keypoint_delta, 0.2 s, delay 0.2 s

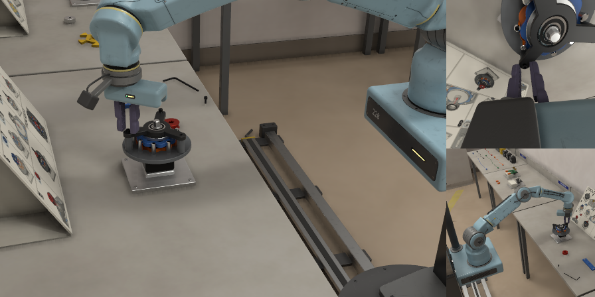R -163 627 1183, 0 100 0, 95 0 -32, 14. Base. Camera 743, 1 49 87, 100 -2 0

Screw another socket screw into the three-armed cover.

R500500496499500479500500519 B500500500
